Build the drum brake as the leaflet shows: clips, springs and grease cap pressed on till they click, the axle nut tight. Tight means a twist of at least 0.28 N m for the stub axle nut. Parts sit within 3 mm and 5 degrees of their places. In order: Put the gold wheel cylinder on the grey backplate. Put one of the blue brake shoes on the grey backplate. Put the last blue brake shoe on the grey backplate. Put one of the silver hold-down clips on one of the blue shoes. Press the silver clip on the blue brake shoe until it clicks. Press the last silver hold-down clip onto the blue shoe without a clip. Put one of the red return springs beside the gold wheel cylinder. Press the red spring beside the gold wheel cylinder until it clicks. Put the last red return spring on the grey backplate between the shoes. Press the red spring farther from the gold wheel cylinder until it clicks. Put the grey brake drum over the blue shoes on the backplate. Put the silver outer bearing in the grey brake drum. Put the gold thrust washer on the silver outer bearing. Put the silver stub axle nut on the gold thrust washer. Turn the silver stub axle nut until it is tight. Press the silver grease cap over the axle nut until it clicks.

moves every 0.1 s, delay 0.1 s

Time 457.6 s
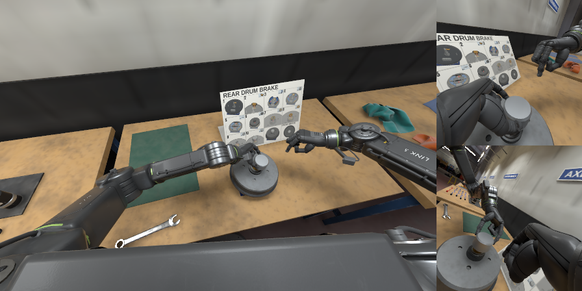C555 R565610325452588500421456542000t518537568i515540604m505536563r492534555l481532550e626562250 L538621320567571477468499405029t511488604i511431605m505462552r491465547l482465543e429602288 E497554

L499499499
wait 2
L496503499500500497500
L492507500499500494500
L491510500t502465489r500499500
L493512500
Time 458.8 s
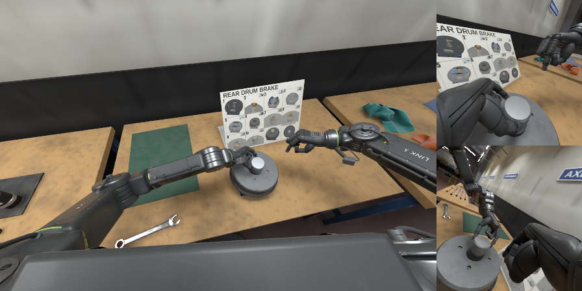C555 R565610325452588500421456542000t518537568i515540604m505536563r492534555l481532550e626562250 L536626321571567476468500405029t509488604i512431605m505462552r491464547l482465543e426604284 E497554

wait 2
L500500499499500500500t505466489
R498500498
R488502496 L500501499
R477506494 L499501499
R466509492 L499502499
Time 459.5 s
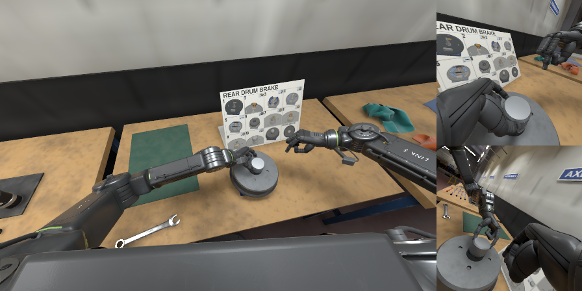C555 R564611325452588500421456542000t518537568i515540604m505536563r492534555l481532550e626562250 L536627321571567476468499405029t509488604i512431605m505462552r491464547l482465543e426604284 E497554

R459512491 L499502499t506466490
R458513491 L499502499
R459514491 L499502499
R466514492 L499503498
R473514493
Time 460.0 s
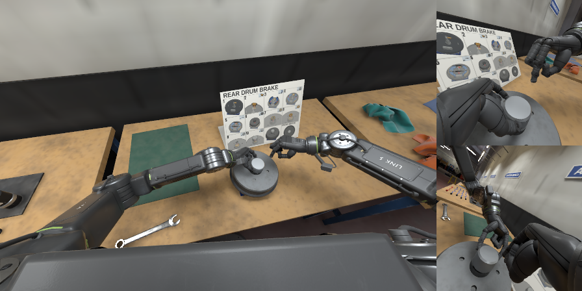C555 R549616322452588500421456542000t518537568i515540604m505536563r492534555l481532550e624570252 L536628321571567476468499405029t511488604i512432605m505462552r491464547l482465543e426605284 E497554

R480515495 L499502499
R484514496 L500502499
R489510497
hold
hold
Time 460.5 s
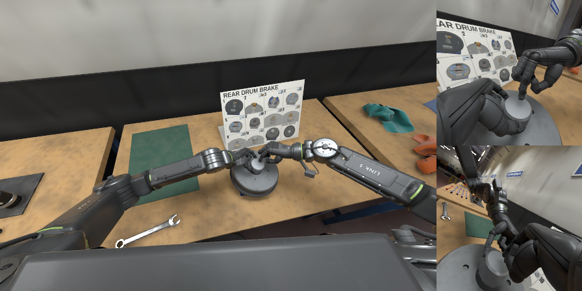C555 R541622320452588500421456542000t518537568i515540604m505536563r492534555l481532550e622576254 L536629321571567476468499405029t512489604i512432605m505462552r491464547l482465543e427605284 E497554

hold
hold
R500503499
R500506499
R500507499
R499507499e496509498
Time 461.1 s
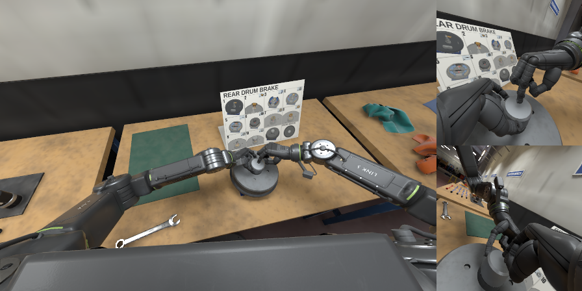C555 R540623320452588501421456542000t518537568i515540604m505536563r492534555l481532550e622577254 L536629321571567476468499405029t512489604i512432605m505462552r491464547l482465543e427605284 E497554

R499507499e496509498
R500506499e497507499
R500507499
R500508499i499504502 L500501499499500500500
R499509500i500499500
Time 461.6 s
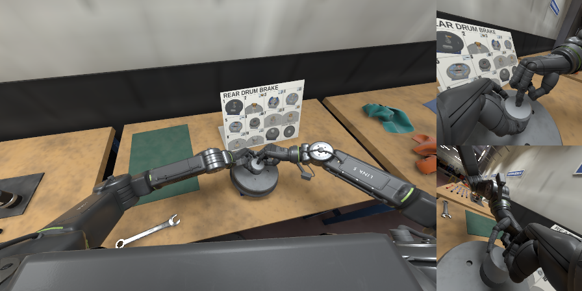C555 R540626320451587501421456542000t518537568i515541604m505536563r492534555l481532550e621580253 L536629321571567476468499405029t512489604i512432605m505462552r491464547l482465543e427605284 E497554

R499510500i499503501
R499511500i499500500
R499512500
hold
R498512501i500498499
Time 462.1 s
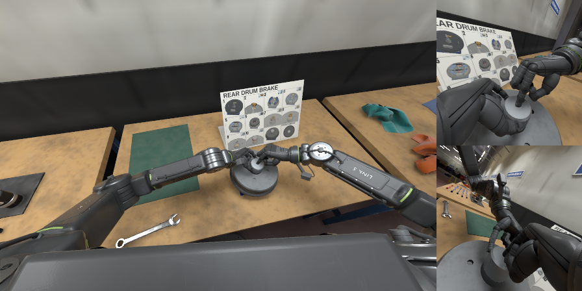C555 R541626321451587501421455542000t518537568i514542605m505536563r492534555l481532550e621580254 L536629322571567476469499405029t511488604i511431605m505462552r491464547l482465543e427605285 E497554

R498512501i500497499
R498512501499500499500
Ri500498499
Ri500497499
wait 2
R499507501
R499501501
R500494501
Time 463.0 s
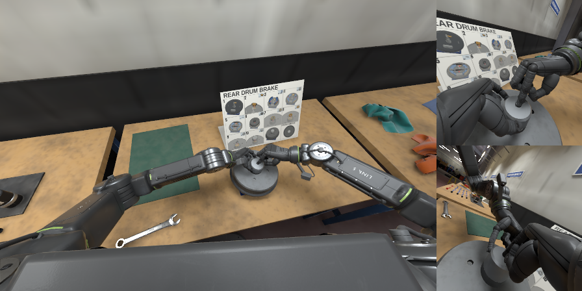C555 R541626321451587501421455542000t518537568i514541605m505536563r492534555l481532550e621581254 L536629322571567476469499405029t511488604i511432605m505462552r491464547l482465543e427605285 E497554

R503488501
R507482501i500498499
R510481500i500501500
R509485500
R506491500
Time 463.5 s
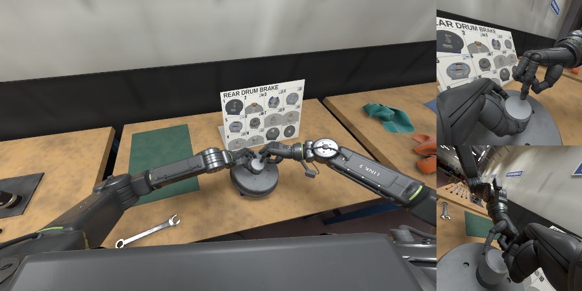C555 R542621321452588500421456542000t518537568i515538604m505536563r492534555l481532550e622576253 L536629321571566475468499405029t512489604i512432605m505462552r491464547l482465543e427605284 E497554

hold
hold
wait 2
L500499498
L500498498
L500497499
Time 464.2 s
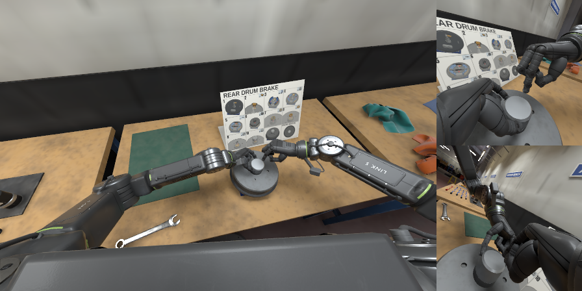C555 R544619321452587500421456542000t518537568i515540604m505536563r492534555l481532550e623574252 L536629321571566476468499405029t511489604i512432605m505462552r491464547l482465543e427605284 E497554

L500497499
L500496499
hold
hold
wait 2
R506491500 L499498498t502481497i503518497
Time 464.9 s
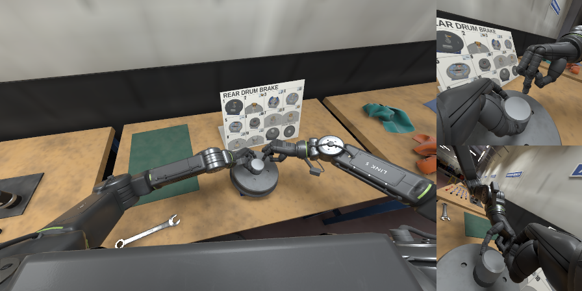C555 R544619321452587500421456542000t518537568i515540604m505536563r492534555l481532550e623574252 L536628320570567475469498405029t510489604i511432605m505462552r491464547l482465543e427605284 E497554

R513482501 L499500498t501500500i500501500
R522477501497502499500 Lt500501500i500499500
R527476499492504498500 Lt500501500i500499500
R531479498488507496500 L499500499t500501500i500499500
R533481497485508495500 L498499500t500502500i500499500
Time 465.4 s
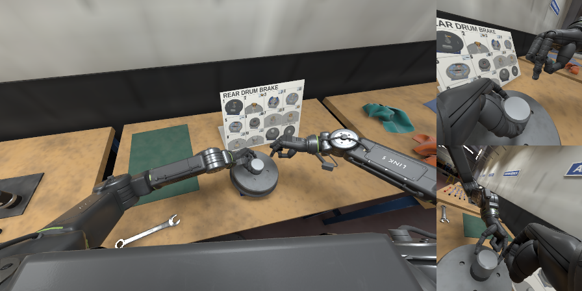C555 R551612321453588497421459546000t518537568i515540604m505536563r492534555l481532550e625567251 L536628320571566475468499405033t509492604i511429605m505462552r491464547l482465543e427605284 E497554

R534483496484509494500 L493492501t502508500i501493500m500501504r500501503l500501503
R534483496484509494500 L487484503t503511500i502487500m500502506e488489506
R534483496484510494500 L481476504t503514500i502486499m500501507r500501506l500501505e482485508
R534483496483510494500 L476471503t501509500i501492499m500500505r500501504e478482507
R534484496483510494500 L469466500i501499500m500500504r500500503e471480505
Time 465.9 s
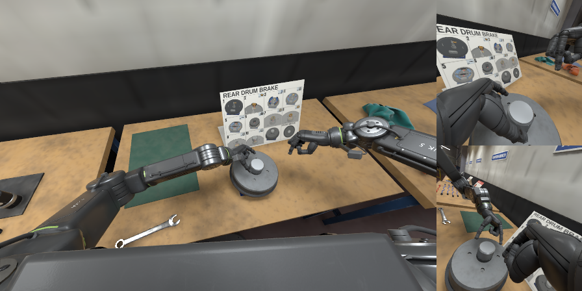C555 R565606320458589483426477563000t518537568i515540604m505536563r492534555l481532550e628550249 L532623322571566475468499405054t512506605i512415605m505464559r492465552l482466547e423602285 E497554

R533484496483509494500 L464462497r500500502l500500501e466478502
R531485496485508495500 L460460494l500500501e462475499
R526487496487507496500 L459460493500500500500t501499500e462474497
R517491496491505497500 L464466493r500501501l501500501
R509495497 L472473494
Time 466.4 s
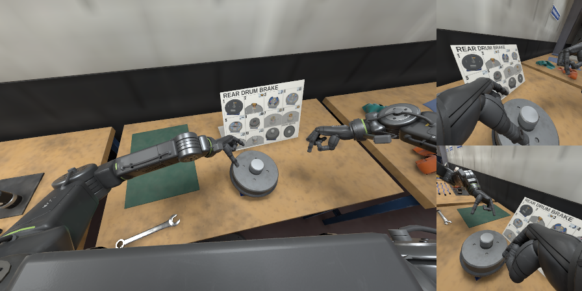C555 R578600318461587469434497575000t518537568i515540604m505536563r492534555l481532550e627539248 L518608321571567476469499405055t512507604i513415605m505464562r492466554l481467549e410594286 E497554

L483483496
Ll500501501
hold
hold
hold
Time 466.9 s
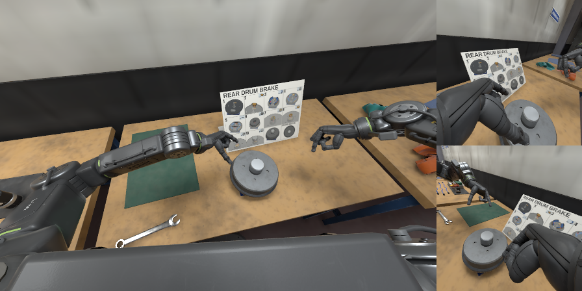C555 R580599318462586467435500576000t518537568i515540604m505536563r492534555l481532550e627537248 L512603320571567476469499405054t513506604i513415605m505464562r492466555l482467550e403589285 E497554

hold
hold
R498499498
hold
hold
